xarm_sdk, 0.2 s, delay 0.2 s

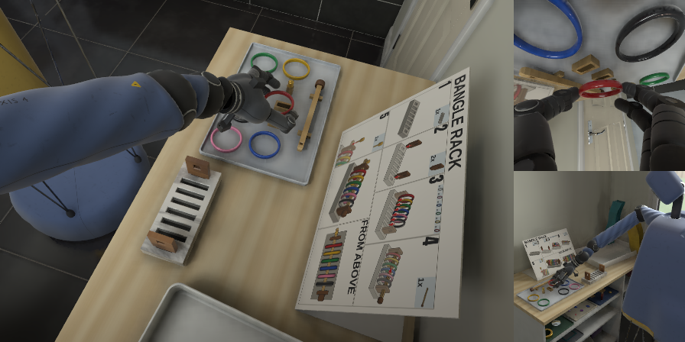R 789 70 59, 37 70 -62, -83 55 13, 63, tips 0 -44 173, 15 46 176, -15 38 174. Base. Camera 900 -469 678, -13 48 -86, 93 36 6
arm.set_servo_cartesian([789.2, 69.7, 59.4, 168.2, 50.9, -132.8])
arm.set_gripper_position(351)
arm.move_thumb(0.0, -43.6, 173.5)
arm.move_index(15.2, 45.6, 175.9)
arm.move_middle(-15.2, 38.0, 174.0)
base.move(0.0, 0.0, 0.0)

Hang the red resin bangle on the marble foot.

arm.set_servo_cartesian([783.2, 53.2, 107.1, 163.2, 48.9, -140.2])
arm.set_gripper_position(270)
arm.move_thumb(0.0, -38.3, 172.4)
arm.move_index(15.2, 37.6, 174.7)
arm.move_middle(-15.2, 38.1, 174.0)
